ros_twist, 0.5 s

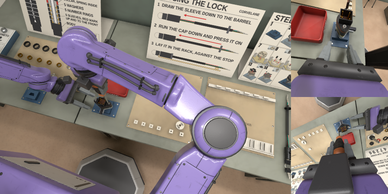R 398 14 239, -3 2 -100, 10 100 2, 30. L 392 112 34, 6 -76 -64, -100 -8 0, 50. Base. Camera 218 -217 787, 34 13 -93, 34 -94 0

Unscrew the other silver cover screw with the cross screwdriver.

right_twist: {linear: {x: 0.003, y: 0.000, z: 0.000}, angular: {x: 0.00, y: 0.00, z: -2.25}}
right_gripper: {position: 0.000}
left_twist: {linear: {x: 0.000, y: 0.000, z: 0.000}, angular: {x: 0.00, y: 0.00, z: 0.00}}
left_gripper: {position: 0.050}
cmd_vel: {linear: {x: 0.000, y: 0.000}, angular: {z: 0.000}}
